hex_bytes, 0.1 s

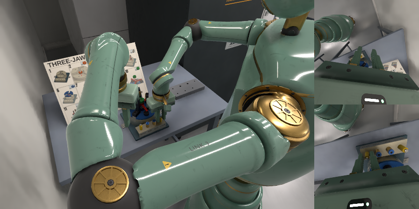R 15 622 608, 0 100 0, -87 0 -49, 19. L -104 408 385, 1 100 -1, -98 1 17, 28. Base. Camera 685, 0 67 75, 100 0 0

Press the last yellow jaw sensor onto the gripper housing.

7F57D6737800800800D2B800800800800800800BDE800800800
